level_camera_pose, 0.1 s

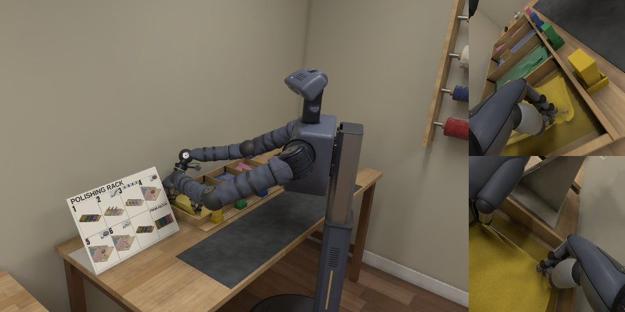R -265 984 1822, 0 100 0, -64 0 -77, 0, tips 16 49 120, 25 44 124, 4 47 122, -11 43 56, -22 42 51. L -137 984 1713, 0 100 0, -64 0 -77, 0, tips 15 -40 123, 26 -47 125, 6 -47 125, -10 -43 56, -22 -42 51. Base. Camera 1009, 1 38 93, 100 -4 0
R434746706500600500436500423000t500500500i500500500m500500500r500500500l500500500 L466746678500600500436500423000t500500500i500500500m500500500r500500500l500500500 B500500500

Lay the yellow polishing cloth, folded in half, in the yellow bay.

R432746703500600500436500423000t502512494i495492496m501494497 L464746676500600499436500423000t503478490i494510495m499511493
